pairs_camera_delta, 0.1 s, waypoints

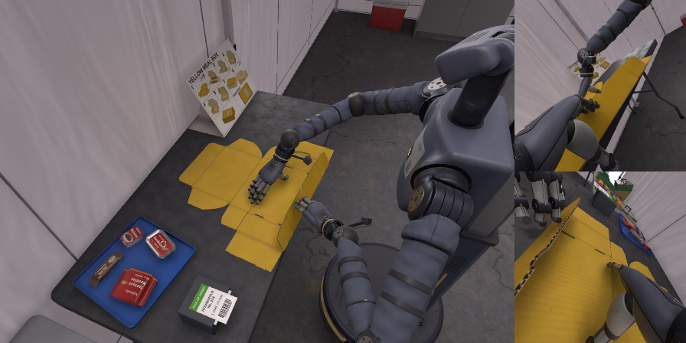R 59 77 1290, 0 69 73, -70 52 -49, 96, tips 15 -37 105, 25 136 106, 3 143 111, -16 138 105, -31 125 83. L 192 160 1143, -15 34 93, 40 88 -26, 96, tips 15 12 123, 21 -106 124, 4 -107 125, -15 -111 121, -28 -104 102. Base. Camera 1759, -3 -68 -73

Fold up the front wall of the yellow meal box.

R: position x=+3 y=+7 z=+10 rotation rx=+1.1 ry=+1.3 rz=-1.6 thumb thumb_x=+0 thumb_y=+1 thumb_z=+1 index index_x=+0 index_y=-1 index_z=-1 middle middle_x=+0 middle_y=-11 middle_z=+8 ring ring_x=+0 ring_y=+0 ring_z=+0 little little_x=+0 little_y=+0 little_z=+0 | L: position x=+27 y=+4 z=+2 rotation rx=+2.3 ry=-1.5 rz=-0.1 thumb thumb_x=+0 thumb_y=+0 thumb_z=+0 index index_x=+0 index_y=+0 index_z=+0 middle middle_x=+0 middle_y=+0 middle_z=+0 ring ring_x=+2 ring_y=+2 ring_z=+1 little little_x=+0 little_y=-1 little_z=-1 | base forward=+0 left=+0 turn_left=+0.0
